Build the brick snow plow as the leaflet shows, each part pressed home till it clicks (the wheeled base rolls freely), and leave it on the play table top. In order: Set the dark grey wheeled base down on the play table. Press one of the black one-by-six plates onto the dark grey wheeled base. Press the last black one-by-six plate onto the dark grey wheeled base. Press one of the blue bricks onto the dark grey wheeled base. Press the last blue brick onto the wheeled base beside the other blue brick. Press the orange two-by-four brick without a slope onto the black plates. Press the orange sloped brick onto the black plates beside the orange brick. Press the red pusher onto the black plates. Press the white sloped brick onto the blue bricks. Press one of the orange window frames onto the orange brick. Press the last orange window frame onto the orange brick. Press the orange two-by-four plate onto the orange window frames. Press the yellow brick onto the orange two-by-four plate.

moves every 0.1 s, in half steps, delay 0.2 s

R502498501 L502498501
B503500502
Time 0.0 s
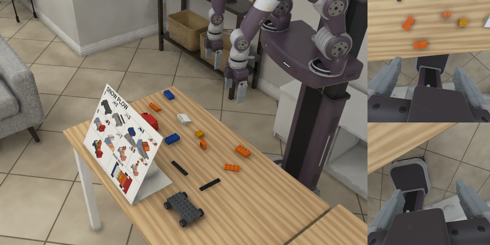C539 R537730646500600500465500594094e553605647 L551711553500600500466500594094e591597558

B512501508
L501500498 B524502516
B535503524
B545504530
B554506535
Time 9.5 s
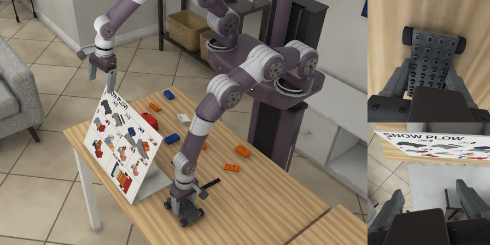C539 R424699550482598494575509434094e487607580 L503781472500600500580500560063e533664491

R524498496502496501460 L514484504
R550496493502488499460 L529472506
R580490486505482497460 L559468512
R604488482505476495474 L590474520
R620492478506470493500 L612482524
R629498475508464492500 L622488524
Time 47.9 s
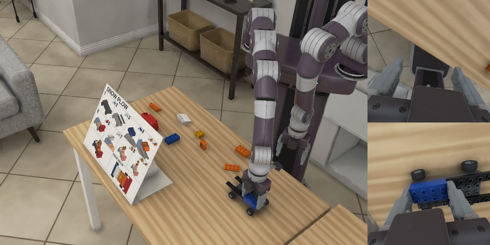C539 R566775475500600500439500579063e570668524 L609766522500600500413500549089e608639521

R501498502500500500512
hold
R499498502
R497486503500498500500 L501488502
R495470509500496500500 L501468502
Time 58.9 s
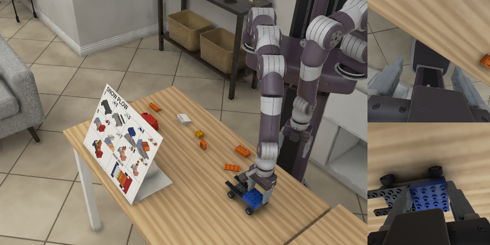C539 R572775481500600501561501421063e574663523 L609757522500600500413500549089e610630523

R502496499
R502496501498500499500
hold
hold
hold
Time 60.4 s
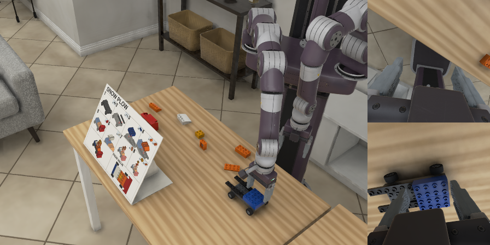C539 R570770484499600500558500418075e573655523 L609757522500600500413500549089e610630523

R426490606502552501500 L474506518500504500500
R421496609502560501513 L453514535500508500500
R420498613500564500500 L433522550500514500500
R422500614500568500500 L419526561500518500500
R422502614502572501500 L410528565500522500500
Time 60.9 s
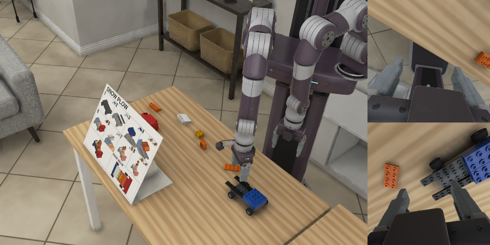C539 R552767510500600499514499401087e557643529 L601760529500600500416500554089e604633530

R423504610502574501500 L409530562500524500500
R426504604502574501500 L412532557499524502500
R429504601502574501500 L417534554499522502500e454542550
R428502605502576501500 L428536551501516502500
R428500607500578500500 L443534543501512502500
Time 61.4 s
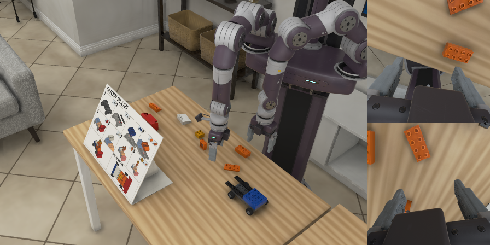C539 R532768537500600500450500413088e535641541 L578768544501600500428501570089e591643547

R425500608499580502500 L462530527
R425500608501582502500 L479522515
R425502608504582501500 L494512507
R426502606502580501500
R424504606501578502500
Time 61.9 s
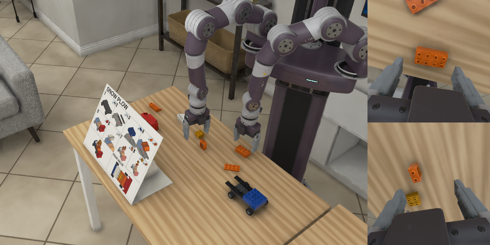C539 R512769565500600500405500467088e513641565 L568775551501600500432500574089e587651552

R421504607501576502500
R421504609502574501500
R422504612502572501500
R424502612499568502500
R426498613501562502500
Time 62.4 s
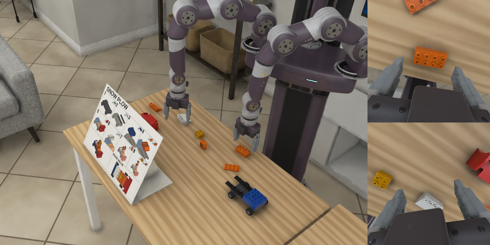C539 R491770593501600500406501534088e502644594 L568775551500600500432500574089e588651552

R426500615502558501500
R427502611502550501500
R434508598501536502500
R445514581501522502500
R463520554
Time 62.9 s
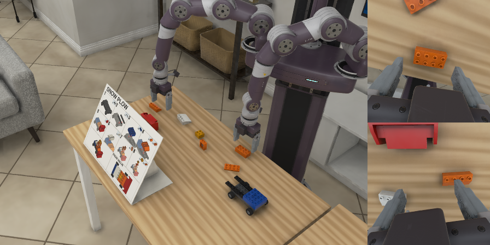C539 R473771621500600499431501573088e500650616 L568775551500600500432500574089e588651552

R477518531
R490510514e518532503
hold
hold
hold
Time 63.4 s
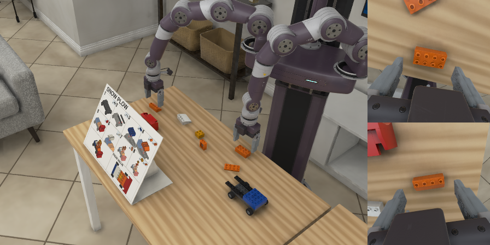C539 R467775628500600500434500575088e503658620 L568776551500600500432500574089e588651552

R503514503502502501500 L499510498500502500500
R507528506 L495520497498504499500
R507538504500502500500 L495526497
R504538501500502500500 L497528497500502500500
R502532499 L501522498
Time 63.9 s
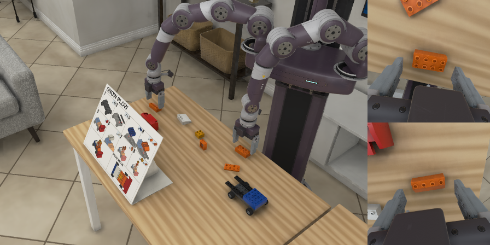C539 R468780629500600500435500576088e503662621 L567779550501600499434501575089e587655552

R502522499 L502514501
L502506501
R502500501 L502502501
hold
R502498501500500500463 L502498501500500500463
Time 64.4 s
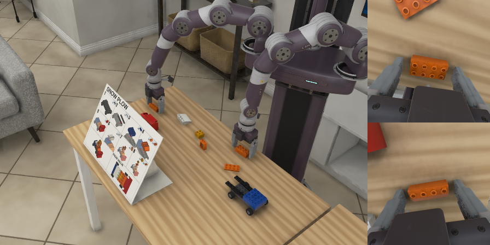C539 R468785629500600500436500576088e503668620 L567783550501600500434500575089e587659551

hold
hold
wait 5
R504498499
hold
hold
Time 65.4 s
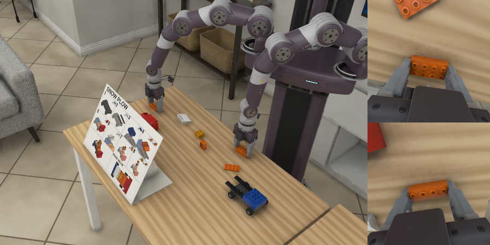C539 R468785629500600500436500576063e503668620 L567783550501600500434501575063e587659551

hold
L502480486499490502500
L499462467499478502500
L497456433500456500500
L494462407501436498500
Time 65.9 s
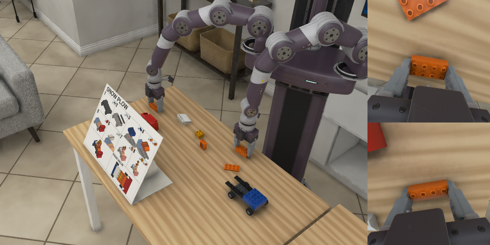C539 R468785629500600500436500576063e503668620 L567779547499600500428500570063e587655549

L491466396500424500500
L491470396498420499500
L492474398498416499500
L492478400498416499500
L490478398498416499500
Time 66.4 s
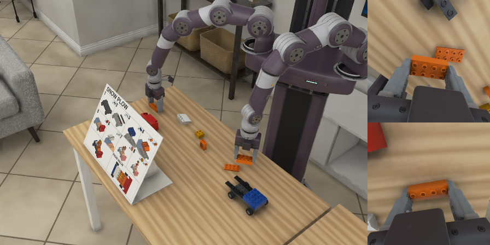C539 R468785629500600500436500576063e503668620 L564771522500600500401500511063e591650531

L493478397498420499500
L493482395498428501500
L494490401498438501500
L496502422498460499500
L497510449500482500500
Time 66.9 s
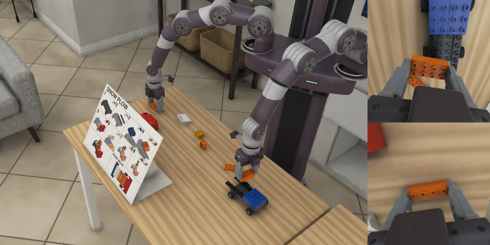C539 R468785629500600500436500576063e503668620 L562766495500600500416500446063e596652516

L500510477
L500504494
hold
hold
L504500499498500501500
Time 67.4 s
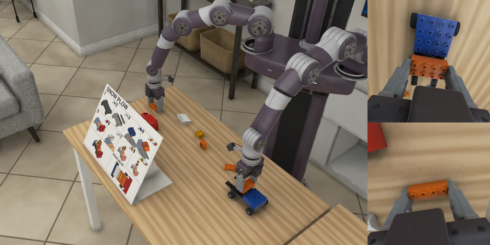C539 R468785629500600500436500576063e503668620 L561768488500600500420500439063e597657513

L506504500
L506510500
L504514499
L502512499
L502506499
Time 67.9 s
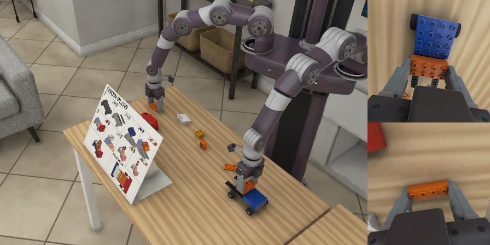C539 R468785629500600500436500576063e503668620 L562771488500600499420500439063e597658513

L504506499
L504506499
L502504499
L501502498
L499504498
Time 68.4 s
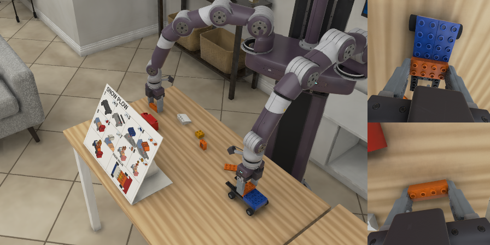C539 R468785629500600500436500576063e503668620 L562772487500600499420500439063e597660512

L497504495
hold
L499502498
hold
hold
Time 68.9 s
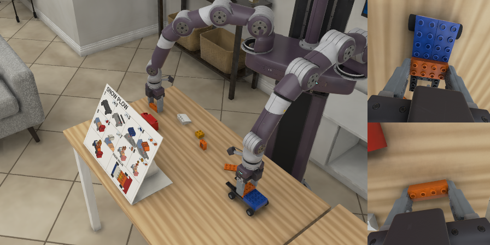C539 R468785629500600500436500576063e503668620 L562773487500600500420500439063e597661512

hold
L502506501
L503510503500500500500
L505516503
L507518504
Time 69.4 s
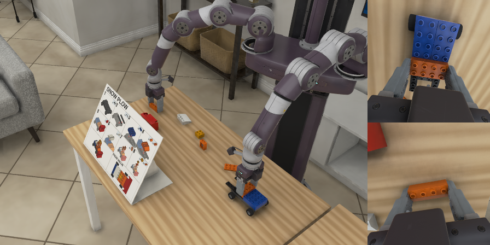C539 R468785629500600500436500576063e503668620 L562773487500600500421500439063e597661512

L507518504
hold
L503510503
L500502500500500500500
hold
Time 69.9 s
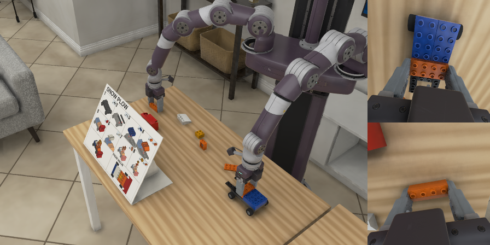C539 R468785629500600500436500576063e503668620 L561773487500600499421499439063e597662512

L500500500
hold
hold
hold
L502498501
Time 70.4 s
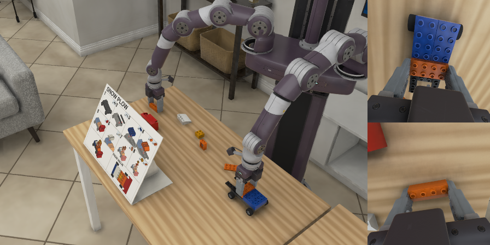C539 R468785629500600500436500576063e503668620 L561773487500600499421500439063e597662512

hold
hold
hold
L502498501500500500514
L502498501500500500512
R502496499
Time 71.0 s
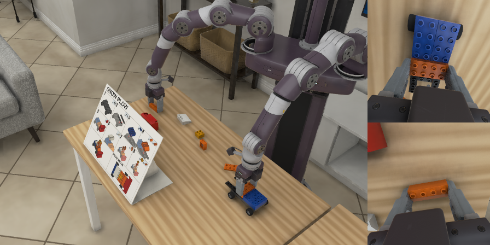C539 R468785629500600500436500576063e503668620 L561773487500600499421500439065e597661512

R509486490499498502500 L507480498500504500500
R516474477499494502500 L512460493500512500500
R536468452500488500500 L530456479500532500500
R554472423501480498500 L554466467500556500500
R567476404501474498500 L567476460500572500500
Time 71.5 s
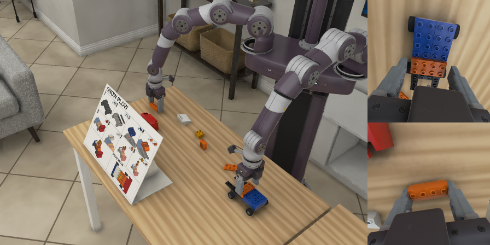C539 R470782626499600501433499575063e503661617 L563768486500600499417499445075e599655511

R573480397498470499500 L568486462501578498460
R574484394498466499500 L566490462501580498460
R574486394499464498500 L567490460500580500460
R574486394499462498500 L565494459500574500460
R574486396498460499500 L562500463499564498500
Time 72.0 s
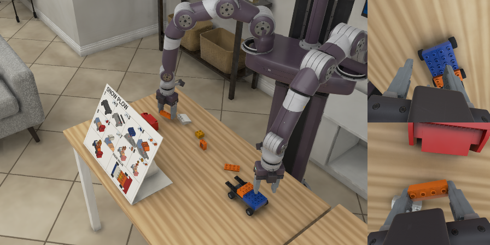C539 R485777603499600501418498558063e504652602 L577764477500600500400500500040e606649504

R574486394500458500500e546486405 L550508470499546498500e514502485
R572486393501458498500e532494444 L535518478498526499500e517518482
R575486392501458498500 L522516489500512500500
R579486391500456500500
R578486395500456500500 L502500501
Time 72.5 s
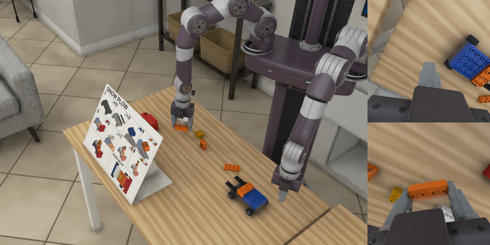C539 R505774572500600500402500522063e515647573 L591766468499600499413500549000e614650497

R575486398502456501500
R571486399502458501500
R571486399500458500500e571492420
R575488398500460500500e571494422
R578490397500460500500e574498427
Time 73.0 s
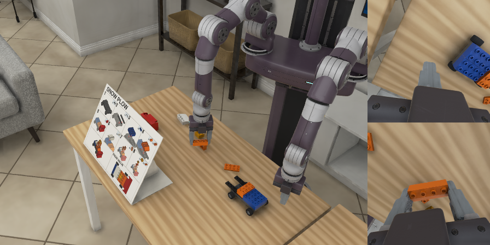C539 R523770545500600501401500483063e533644551 L591766467500600500413500549000e614650497

R576490394498462499500e573502437
R575488392498466499500
R575490392499468498500
R572492395499470498500
R565496404499476498500
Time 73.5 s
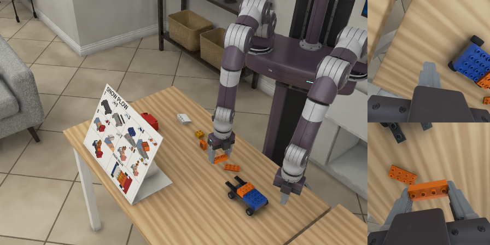C539 R542768517499600501412500452063e552644535 L592766467500600499413500549000e614650497

R558502416498484499500
R544510437
R528516458
R514514477
hold
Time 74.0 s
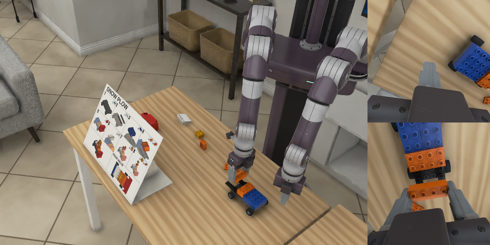C539 R556769496499600501421500439063e563651529 L592766467500600499413500549000e614650497

hold
hold
hold
hold
R498498501 L499498502
R497498503
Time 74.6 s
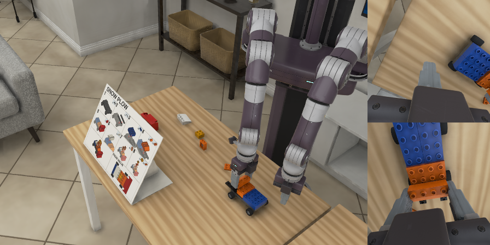C539 R557770494500600500421500439063e564652529 L592766467500600500413500549000e614650497

hold
hold
hold
R501512502
R499522504
R499520502
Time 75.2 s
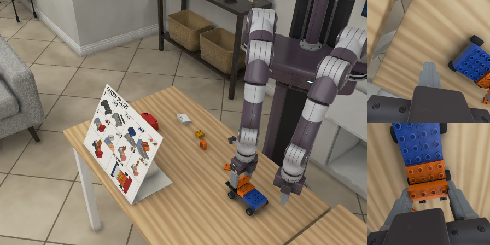C539 R557770494500600500421500439063e564653529 L591766467500600500413500549000e614650497

R500512500
R502506501
R501504502
R500502500
R498502499
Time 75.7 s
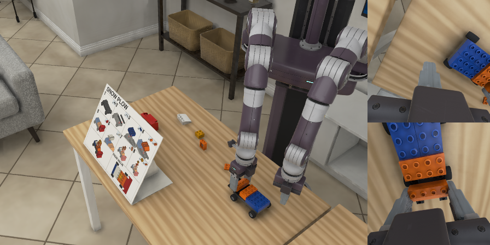C539 R557775494500600500421500439063e564657528 L591766467500600500413500549000e614650497

R498502499
R496502499
hold
hold
hold
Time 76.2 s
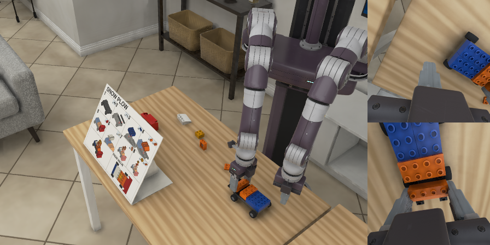C539 R556775494500600500421500439063e563657528 L592766467500600499413500549000e614650497

hold
R500498500
R498494499498498499500
R500494500
R501494502500498500500
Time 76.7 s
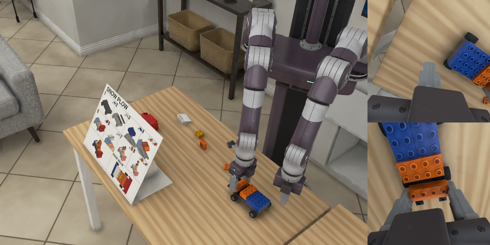C539 R556775493500600500421500439063e563657528 L591766467500600500413500549000e614650497

R503498503
R501502502500498500500
R501504502
R503502503
R505500505
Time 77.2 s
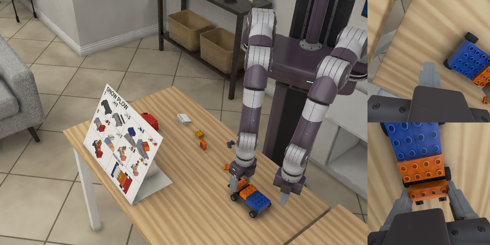C539 R556775493500600500422500438063e563657528 L591766467500600500413500549000e614650497

hold
R503500505
hold
hold
hold
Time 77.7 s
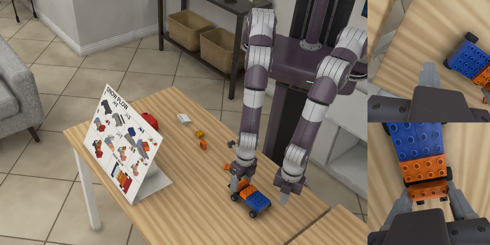C539 R557775494500600500422500438063e564657528 L591766467500600500413500549000e614650497

R499498502
R499496502
R502496499
R505496497
R506500500
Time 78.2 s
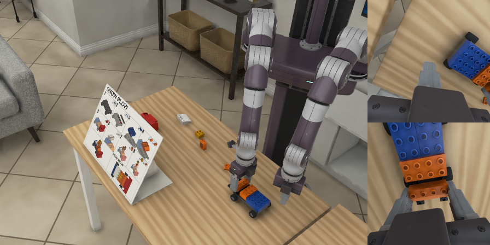C539 R557775494500600500422500438063e564657528 L591766467500600500413500549000e614650497

R504504501
R500504500
R498502499
R497504497
R495504497
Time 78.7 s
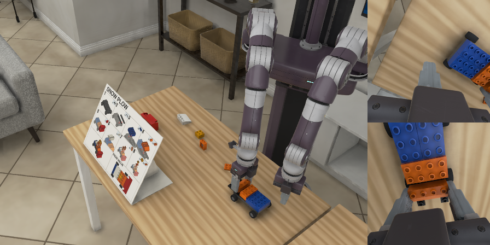C539 R558775493500600500422500438063e564657528 L592766468500600499413500549000e614650497

hold
hold
hold
R499500502
R499496502
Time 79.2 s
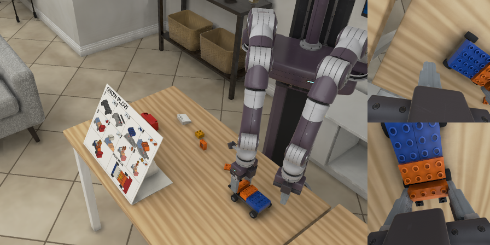C539 R557775492500600500422500438063e564658528 L592766467500600499413500549000e614650497

R500494500
hold
R502500501
R501504502
R503504503
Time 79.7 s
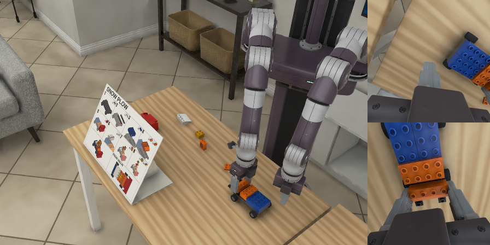C539 R557775492500600500422500438063e564657528 L591766467500600500413500549000e614650497

R505502505
R504502507
R504502507
hold
R503502505
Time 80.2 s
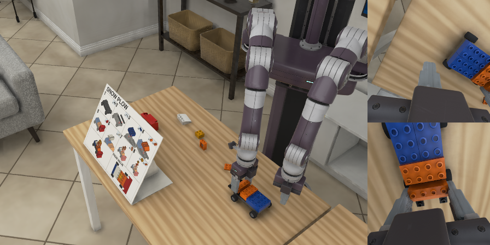C539 R558775492500600500422500438063e564657528 L591766467500600500413500549000e614650497

hold
hold
R501496504
R501492502
R503490497
R505494495
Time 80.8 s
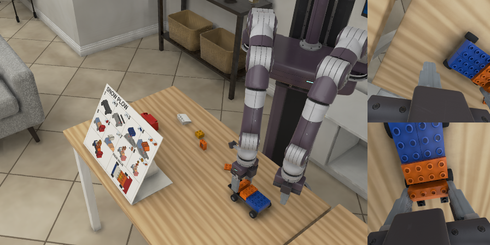C539 R558774493500600500422500438063e564657528 L591766467500600500413500549000e614650497

R506498493
R506498493
hold
R501498502
R501502504
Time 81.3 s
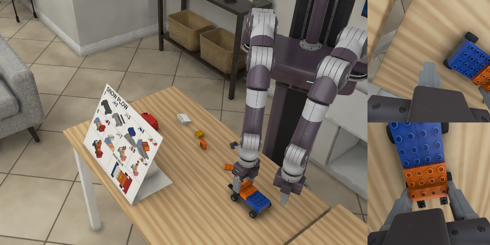C539 R559774491500600500422500438063e565657528 L591766467500600500413500549000e614650497

R501504502
R501504502
R502504501
hold
R500502500
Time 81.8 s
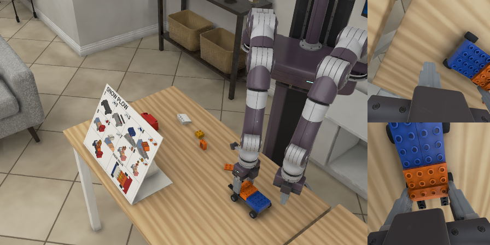C539 R559775491500600500422500438063e565658528 L591766467500600500413500549000e614650497

R498502501
R496504499
R496504499
hold
hold
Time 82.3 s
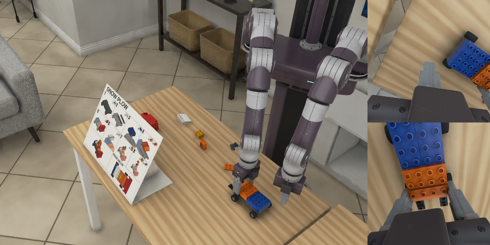C539 R559775491500600500422500438063e565659528 L592766467500600499413500549000e614650497

hold
R499504504500500500500
R500510506
R502516509
R502518509502500499500
R502516509
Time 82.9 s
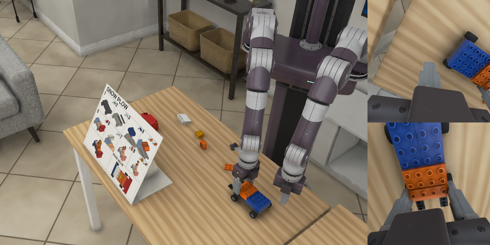C539 R559776491500600500422500438063e565659528 L592766467500600499413500549000e614650497

hold
R501510504
R502502501500500500500
R502500501
hold
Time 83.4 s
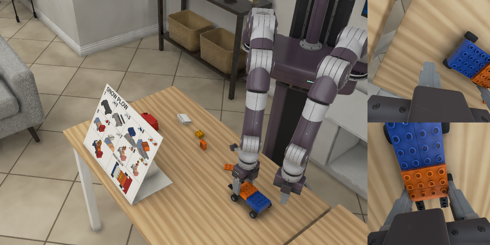C539 R559776491500600501422500438063e565660528 L592766467500600499413500549000e614650497

hold
R499500502500500500514
R499500502500500500512
hold
hold
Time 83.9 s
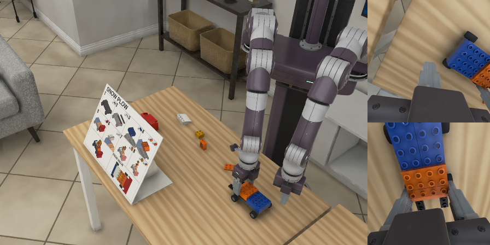C539 R559776491500600501422500438077e565660528 L592766467500600500413500549000e614650497

R499484502
R499462504498500499500
R480452521
R448456554
R422472583
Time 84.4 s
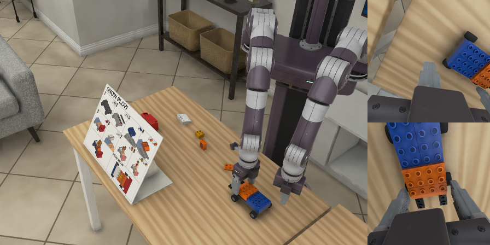C539 R558771491500600500422500438075e564653528 L591766467500600500413500549000e614650497

R408486597
R403494600502500501461
R402494602
R406494601502502501500
R409496598 L501498502
